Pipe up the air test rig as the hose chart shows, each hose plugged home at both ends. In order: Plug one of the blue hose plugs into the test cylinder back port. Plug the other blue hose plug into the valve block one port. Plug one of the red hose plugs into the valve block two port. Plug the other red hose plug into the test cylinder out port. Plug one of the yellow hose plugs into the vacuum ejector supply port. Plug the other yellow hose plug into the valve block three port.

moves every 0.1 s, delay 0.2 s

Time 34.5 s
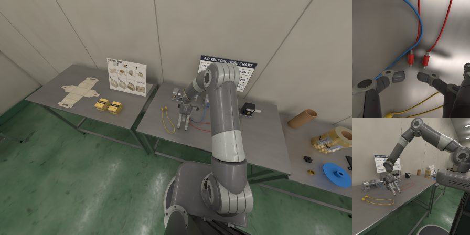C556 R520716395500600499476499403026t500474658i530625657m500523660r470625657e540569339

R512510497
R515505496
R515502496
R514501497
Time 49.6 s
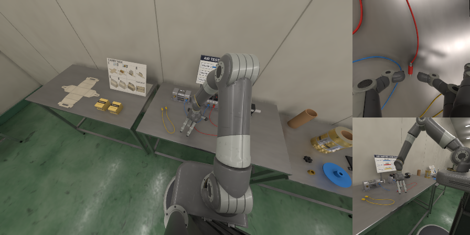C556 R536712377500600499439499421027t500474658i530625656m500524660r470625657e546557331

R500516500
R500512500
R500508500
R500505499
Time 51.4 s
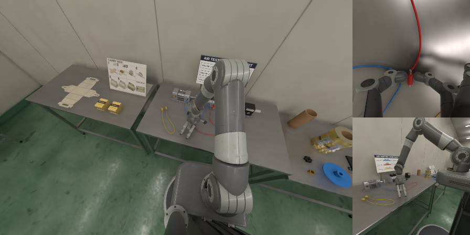C556 R536721378500600500439500421011t500480658i530625656m500514660r470625657e545563335

Rt500519488i500493506m500469478r500491507
Ri500492506r500491507
R500499500t500519488i500492506r500492506
R501496501i500492506r500492506
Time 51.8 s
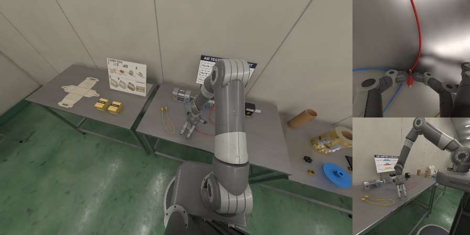C556 R536721377500600500439500421006t500482657i530620661m500512659r470619662e545563335

R501489501i500492505m500471479r500492506e496491494
R500480500500502500500t500519489i500492505r500492505
R494476505498505501500i500492505r500492505
R487478516496509503500i500492505r500492505
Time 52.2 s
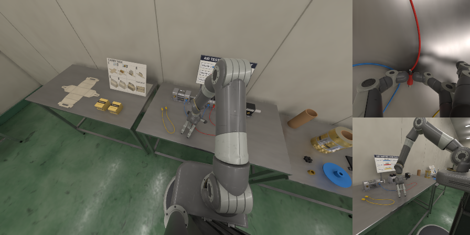C556 R536717377499600499439499421006t500482657i530610668m500512659r470611668e545559332

R479484527494514506500i500492505r500492505
R472489534492518508500i500491504
R469492537492522510500
R469494537492524512500i500495502
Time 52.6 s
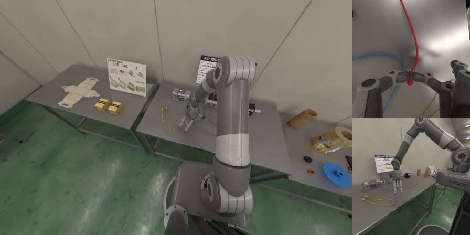C556 R529709386492599493426490433006t500483657i530601673m500512659r470602674e547562334

R469494536493525514500
R470494535495526515500
R470494535497526515500
R471495535498526515500e511519508
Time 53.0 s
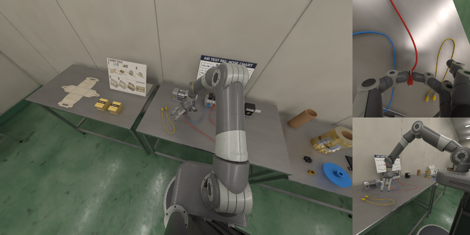C556 R514705402471595488411469467006t500483657i530595676m500512659r470600675e550573340

R470495536499526516500e511518507
R468495536501525515500e508515506
R472499537503522513500
R477504537503518511500
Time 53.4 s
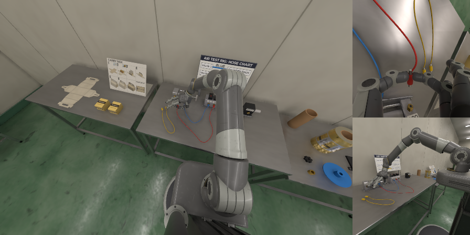C556 R500703418448585501415448504006t500483657i530595676m500512659r470600675e553581344

R487510534503513508500
R498516527502508504500
R504517519502504502500
R504512511
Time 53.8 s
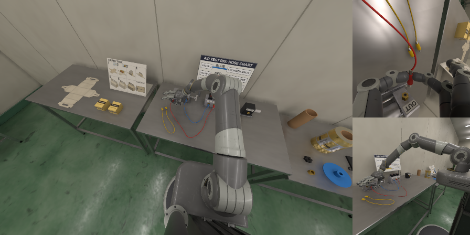C556 R491705434439577516426437521006t500483657i530595676m500512659r470600675e554592348

R504506506
R502502502
R501501501
hold
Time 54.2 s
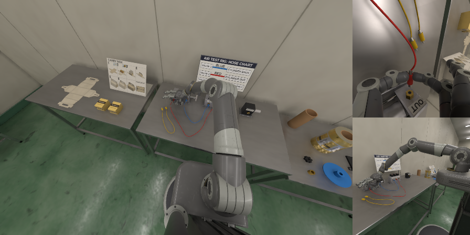C556 R493709438438576518427436522006t500483657i530595676m500512659r470600675e554597349

hold
hold
R500500503500499500500
R501500506
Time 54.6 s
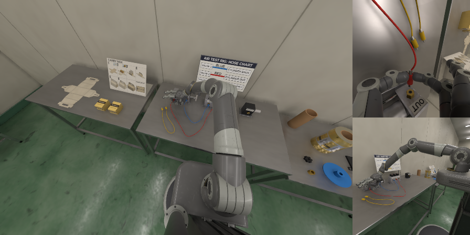C556 R493709439438576519427436522006t500483657i530595676m500512659r470600675e554597349

R501501507500499500500
R502500508500499500500
R503499508
R502500507
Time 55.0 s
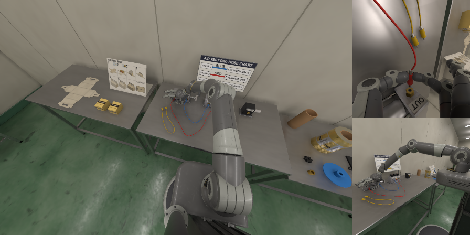C556 R493710442438576517426436521006t500483657i530595676m500512659r470600675e553601350

R501500506
R501499505
R502499505
R503499507
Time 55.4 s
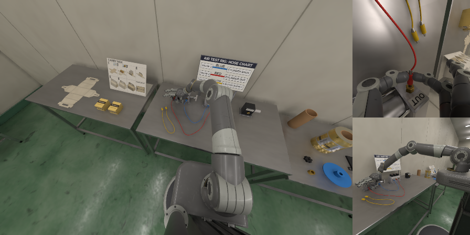C556 R494710444438577517426436521006t500483657i530595676m500512659r470600675e552604350

R504499508
R504498508
R504498510
R505498511
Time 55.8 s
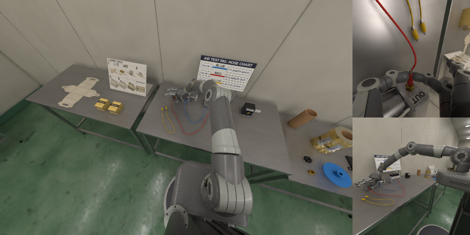C556 R495709446438576517426436521006t500483657i530595676m500512659r470600675e551606351

R505498511
hold
hold
R501499502
